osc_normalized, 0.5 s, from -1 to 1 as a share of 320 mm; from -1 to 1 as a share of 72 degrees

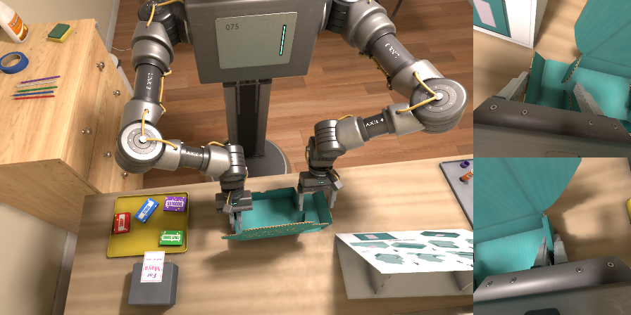R 539 -102 880, 54 0 -84, 1 -100 1, 9. L 507 160 914, 51 -3 -86, 2 -100 4, 91. Base. Camera 793 -96 1775, -49 2 -87, 9 100 -3

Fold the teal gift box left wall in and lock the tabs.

[0.000, -0.001, 0.000, 0.000, 0.000, 0.000, 0.93, 0.003, -0.152, -0.010, -0.080, -0.002, 0.000, -0.83, 0.000, 0.000, 0.000]
